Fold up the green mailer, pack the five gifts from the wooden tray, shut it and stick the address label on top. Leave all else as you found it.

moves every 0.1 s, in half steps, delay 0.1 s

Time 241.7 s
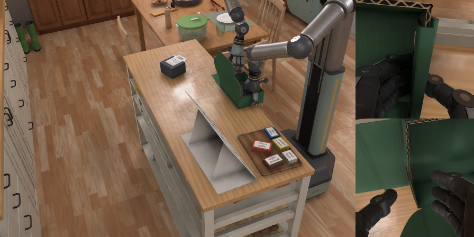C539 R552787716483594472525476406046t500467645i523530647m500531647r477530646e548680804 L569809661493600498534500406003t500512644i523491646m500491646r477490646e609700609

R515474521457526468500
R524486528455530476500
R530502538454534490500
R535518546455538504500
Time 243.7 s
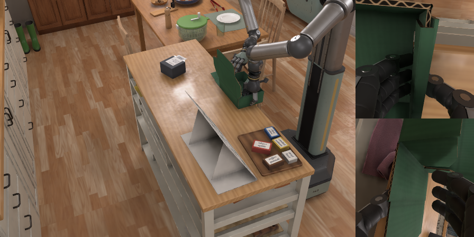C539 R557806733448542426481410462046t500467645i523531647m500531647r477531647e580719832 L569809661493600498534500406003t500512644i523491646m500491646r477491646e609700609

R520446467519484528500
R523454458519484528500t500501500e484500486
R526466454518484526500
R524474450517486525500 Lr500512495
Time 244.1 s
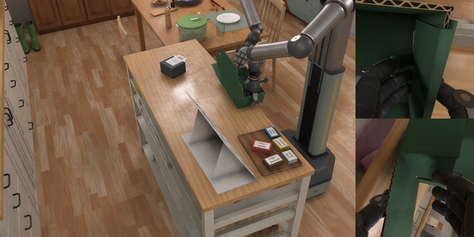C539 R560794727448542426504415448047t500467645i523531647m500531647r477531647e578716833 L569809661493600498534501406004t500513644i523492646m500492645r477491645e609700608

R513490476507494512500
R504508514494504494500t500502500 Li500511495r500511495
R505520544487510482500
R515524556485512479500
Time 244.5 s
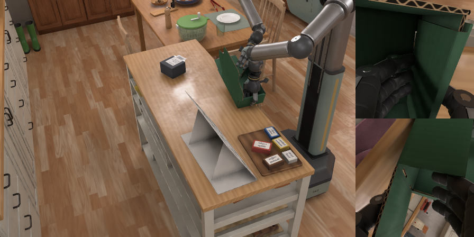C539 R563792722448542426513418444047t500467645i523531647m500531647r477531647e578718831 L569809661493600499534501406004t500514645i523493645m500492645r477491645e609700608

R528520551487510482500t500502500e528496527
R532512537493506488500e530502522
R525506522496504493500
hold
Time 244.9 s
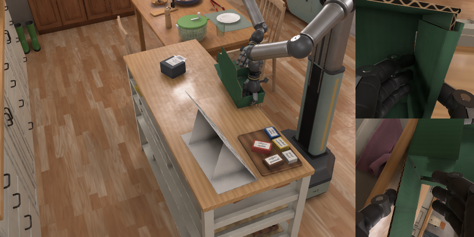C539 R568797734448542426498412452045t500468645i523531647m500531647r477531647e584717838 L569809661493600498534500406004t500513644i523493645m500492645r477491645e609700609

R504500500
Rt500499500
hold
hold
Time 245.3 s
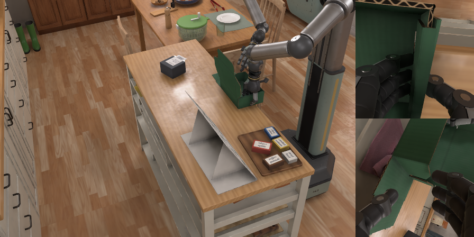C539 R569797734448542426497412452045t500468645i523531647m500531647r477531647e584717838 L569809661493600498534500406003t500512644i523491646m500491646r477490646e609700609

hold
R503498498 Lm500516493r500513495
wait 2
R501498502500498500500i500499500m500499500
R495496522502482496500t500504500i500496500m500496500r500496500
R486494546502466492500t500507500i500493500m500492500r500493500
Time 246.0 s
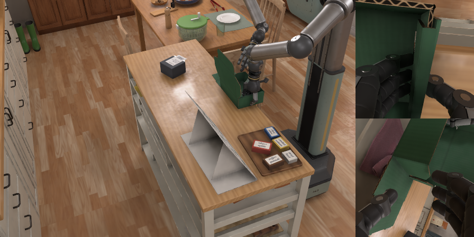C539 R569797735453543423499413452044t500468645i523530647m500530647r477530647e584713840 L569809661493600498534500406003t500512644i523491646m500491646r477490646e609700609

R476492568503452486500t500510500i500490500m500490500r500490500
R471492579504444484500t500512500i500489500m500489500r500489500
R464494578506440482500t500512500i500488500m500488500r500488500
R455498565505440481500t500503499i500498499m500498499r500498499
